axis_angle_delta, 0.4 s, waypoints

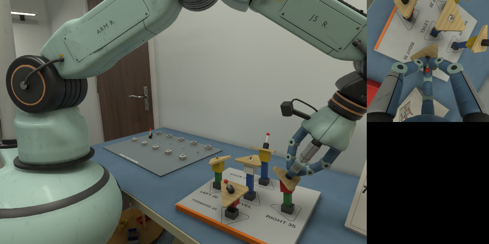R 342 -403 122, -6 48 -88, 99 12 0, 3, tips 0 -11 148, 8 5 147, -7 4 145. Base. Camera -153 -591 348, 66 72 -23, 73 -68 -4

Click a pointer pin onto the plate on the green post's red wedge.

position: 0.0 -0.7 0.1; rotation: 0.97 0.22 0.01 5.0; gripper: 0.0; thumb: 0.0 0.1 -0.2; index: -0.2 -0.4 -0.1; middle: 0.1 -0.2 0.0
base: 0.0 0.0 0.0
